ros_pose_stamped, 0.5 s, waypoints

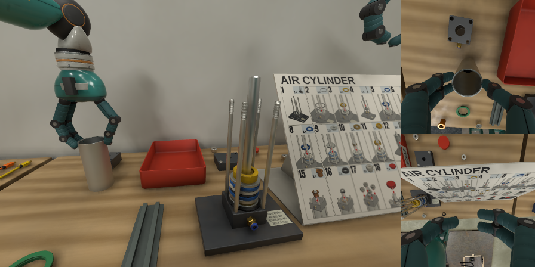R 442 -379 306, 0 0 -100, 0 -100 0, 29, tips 0 -24 129, 12 22 130, -12 22 130. L 567 181 122, 0 0 -100, 0 -100 0, 47, tips 0 32 145, 12 -32 147, -12 -32 146. Base. Head -9 17. Camera 200 -14 239, 94 -14 -30, -15 -99 0
right_pose: {position: {x: 0.4418, y: -0.3786, z: 0.3060}, orientation: {x: 1.000, y: 0.002, z: 0.001, w: 0.001}}
right_gripper: {position: 0.0288}
right_thumb: {thumb_x: 0.0000, thumb_y: -0.0236, thumb_z: 0.1293}
right_index: {index_x: 0.0115, index_y: 0.0224, index_z: 0.1302}
right_middle: {middle_x: -0.0115, middle_y: 0.0222, middle_z: 0.1302}
left_pose: {position: {x: 0.5666, y: 0.1813, z: 0.1223}, orientation: {x: -1.000, y: 0.000, z: 0.000, w: 0.002}}
left_gripper: {position: 0.0467}
left_thumb: {thumb_x: 0.0000, thumb_y: 0.0320, thumb_z: 0.1451}
left_index: {index_x: 0.0115, index_y: -0.0319, index_z: 0.1466}
left_middle: {middle_x: -0.0115, middle_y: -0.0317, middle_z: 0.1463}
base: {forward: 0.0000, left: 0.0000, turn_left: 0.000}
head: {pan: -0.151, tilt: 0.300}

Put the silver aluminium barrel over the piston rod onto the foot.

right_pose: {position: {x: 0.4420, y: -0.3787, z: 0.3059}, orientation: {x: 1.000, y: 0.002, z: 0.001, w: 0.001}}
right_thumb: {thumb_x: 0.0000, thumb_y: -0.0244, thumb_z: 0.1292}
right_index: {index_x: 0.0115, index_y: 0.0223, index_z: 0.1303}
right_middle: {middle_x: -0.0115, middle_y: 0.0221, middle_z: 0.1303}
left_pose: {position: {x: 0.5092, y: 0.0718, z: 0.2788}, orientation: {x: -1.000, y: -0.005, z: -0.001, w: 0.002}}
left_gripper: {position: 0.0317}
left_thumb: {thumb_x: 0.0000, thumb_y: 0.0154, thumb_z: 0.1412}
left_index: {index_x: 0.0115, index_y: -0.0182, index_z: 0.1437}
left_middle: {middle_x: -0.0115, middle_y: -0.0180, middle_z: 0.1434}
base: {forward: 0.0000, left: 0.0001, turn_left: 0.000}
head: {pan: -0.153, tilt: 0.300}
